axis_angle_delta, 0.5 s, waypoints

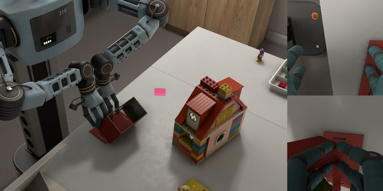R 381 -48 68, 36 -1 -93, -93 0 -36, 3, tips 19 -10 131, 19 10 131, -19 10 131, -19 -11 131. L 291 62 16, -1 0 -100, 100 0 -1, 101, tips 19 59 131, 19 -58 131, -19 -58 131, -19 59 131. Base. Camera 1145 -693 1111, -48 56 -67, 75 67 3

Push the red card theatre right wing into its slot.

right position: -1.9 0.2 -2.6; rotation: 0.00 -1.00 -0.01 19.5; gripper: 0.4; thumb: 0.0 -0.1 0.0; index: 0.0 0.0 0.0; middle: 0.0 0.0 0.0; ring: 0.0 0.3 -0.1
left position: -0.1 0.1 -0.7; rotation: -0.02 1.00 -0.08 2.5; gripper: 9.8; thumb: 0.0 -0.4 0.1; index: 0.0 0.0 0.0; ring: 0.0 -0.3 0.1
base: 0.0 0.0 0.0
